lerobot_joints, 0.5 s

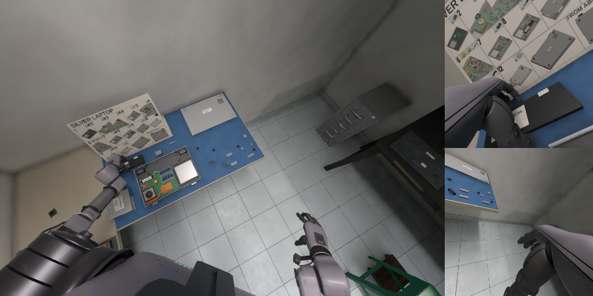R joints -52 27 136 1 -46 27, 230 -330 976, 0 0 -100, 100 0 0, 96, tips 15 -12 123, 26 105 124, 5 106 125, -16 106 122, -40 102 103. L joints -27 40 68 -5 -25 81, 243 655 817, 1 1 -100, -60 -80 -2, 45, tips 15 -5 124, 24 -87 125, 5 -43 74, -11 -40 66, -27 -38 60. Torso joints 622. Base. Head 19 69. Camera 213 18 1709, 34 12 -93, 32 -95 0
{"right_j1.pos": -52.1, "right_j2.pos": 27.4, "right_j3.pos": 135.7, "right_j4.pos": 0.6, "right_j5.pos": -46.4, "right_j6.pos": 26.9, "right_grip.pos": 100, "right_thumb_x.pos": 15.0, "right_thumb_y.pos": -12.1, "right_thumb_z.pos": 123.1, "right_index_x.pos": 25.9, "right_index_y.pos": 105.4, "right_index_z.pos": 124.4, "right_middle_x.pos": 5.0, "right_middle_y.pos": 106.3, "right_middle_z.pos": 125.3, "right_ring_x.pos": -16.1, "right_ring_y.pos": 106.2, "right_ring_z.pos": 121.7, "right_little_x.pos": -39.7, "right_little_y.pos": 102.0, "right_little_z.pos": 103.2, "left_j1.pos": -26.9, "left_j2.pos": 39.7, "left_j3.pos": 68.3, "left_j4.pos": -4.9, "left_j5.pos": -24.9, "left_j6.pos": 81.1, "left_grip.pos": 47, "left_thumb_x.pos": 15.4, "left_thumb_y.pos": -5.4, "left_thumb_z.pos": 124.4, "left_index_x.pos": 24.1, "left_index_y.pos": -87.0, "left_index_z.pos": 125.4, "left_middle_x.pos": 5.0, "left_middle_y.pos": -43.5, "left_middle_z.pos": 74.2, "left_ring_x.pos": -11.3, "left_ring_y.pos": -40.1, "left_ring_z.pos": 66.2, "left_little_x.pos": -27.1, "left_little_y.pos": -37.7, "left_little_z.pos": 59.9, "t1.pos": 621.8, "forward.pos": 0.0, "left.pos": 0.0, "turn_left.pos": 0.0, "pan.pos": 18.8, "tilt.pos": 68.8}

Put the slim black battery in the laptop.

{"right_j1.pos": -52.2, "right_j2.pos": 27.6, "right_j3.pos": 135.7, "right_j4.pos": 0.5, "right_j5.pos": -46.4, "right_j6.pos": 27.0, "right_grip.pos": 100, "right_thumb_x.pos": 15.0, "right_thumb_y.pos": -12.0, "right_thumb_z.pos": 123.1, "right_index_x.pos": 25.9, "right_index_y.pos": 105.4, "right_index_z.pos": 124.4, "right_middle_x.pos": 5.0, "right_middle_y.pos": 106.3, "right_middle_z.pos": 125.3, "right_ring_x.pos": -16.1, "right_ring_y.pos": 106.2, "right_ring_z.pos": 121.8, "right_little_x.pos": -39.7, "right_little_y.pos": 102.0, "right_little_z.pos": 103.2, "left_j1.pos": -27.0, "left_j2.pos": 39.6, "left_j3.pos": 68.3, "left_j4.pos": -4.8, "left_j5.pos": -24.8, "left_j6.pos": 81.2, "left_grip.pos": 38, "left_thumb_x.pos": 15.4, "left_thumb_y.pos": -9.7, "left_thumb_z.pos": 124.4, "left_index_x.pos": 24.2, "left_index_y.pos": -81.0, "left_index_z.pos": 125.4, "left_middle_x.pos": 5.0, "left_middle_y.pos": -43.2, "left_middle_z.pos": 74.4, "left_ring_x.pos": -11.3, "left_ring_y.pos": -40.1, "left_ring_z.pos": 66.6, "left_little_x.pos": -27.1, "left_little_y.pos": -37.7, "left_little_z.pos": 60.1, "t1.pos": 621.7, "forward.pos": 0.0, "left.pos": 0.0, "turn_left.pos": 0.0, "pan.pos": 18.8, "tilt.pos": 68.8}
